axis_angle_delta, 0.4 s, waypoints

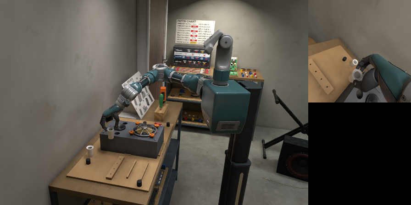R 590 -135 187, 1 7 -100, 100 3 2, 32, tips 15 22 124, 25 69 126, 6 69 125, -10 42 57, -22 42 51. Base. Camera 469 1099 836, -9 -92 -37, -100 8 2

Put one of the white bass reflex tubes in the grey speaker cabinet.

position: -3.1 -5.8 1.0; rotation: 1.00 -0.04 -0.03 2.8; gripper: 1.8; thumb: 0.3 1.8 -0.4; index: -0.2 -1.1 -0.3; middle: 0.0 -0.6 -0.2; ring: 0.0 0.0 0.0; little: 0.0 0.0 0.0
base: 0.0 0.0 0.0
